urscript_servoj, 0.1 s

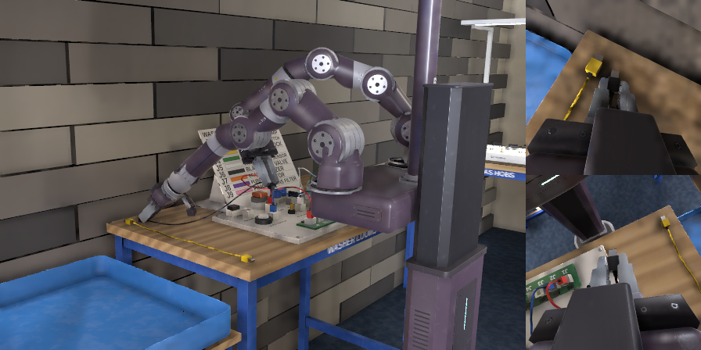R joints -32 39 20 73 -151 -80 34, 329 105 153, -63 17 -76, 26 96 0, 17. L joints 0 54 58 16 -58 14 70, 713 241 5, 68 21 -70, 30 -95 0, 17. Torso joints 752. Base. Camera -642 1269 479, 64 -74 -20, -76 -65 1
servoj([-0.5576, 0.6798, 0.3419, 1.2692, -2.6320, -1.4019, 0.5914]) # right
rq_move(209) # right
servoj([0.0082, 0.9453, 1.0097, 0.2750, -1.0206, 0.2474, 1.2153]) # left
rq_move(209) # left
set_torso([0.752])
set_base([0.000, 0.000, 0.0000])

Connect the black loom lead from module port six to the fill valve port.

servoj([-0.5566, 0.6719, 0.3377, 1.2709, -2.6330, -1.4107, 0.5953]) # right
rq_move(255) # right
servoj([0.0094, 0.9128, 1.0263, 0.2910, -1.0171, 0.2462, 1.2115]) # left
rq_move(255) # left
